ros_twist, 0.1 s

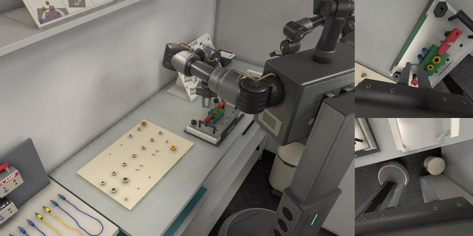R 428 -252 200, 0 0 -100, 50 -87 0, 44. L 500 168 125, 0 0 -100, -65 -76 0, 19. Base. Camera -552 832 1043, 70 -33 -63, -43 -90 0

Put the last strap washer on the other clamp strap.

right_twist: {linear: {x: 0.000, y: 0.000, z: 0.000}, angular: {x: 0.00, y: 0.00, z: 0.00}}
right_gripper: {position: 0.044}
left_twist: {linear: {x: 0.023, y: -0.229, z: 0.031}, angular: {x: 0.00, y: 0.00, z: 0.00}}
left_gripper: {position: 0.000}
cmd_vel: {linear: {x: 0.000, y: 0.000}, angular: {z: 0.00}}
